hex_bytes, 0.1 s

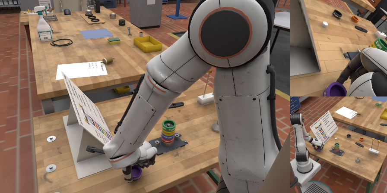R -25 695 535, 0 100 0, 34 0 94, 31, tips 22 30 177, 21 104 178, 9 61 96, -14 57 86, -29 57 78. Base. Camera 725, 2 55 84, 100 -3 0

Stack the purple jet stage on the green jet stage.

7F880F788800800800E1A800800800800800800800800800800800800800800800800800800
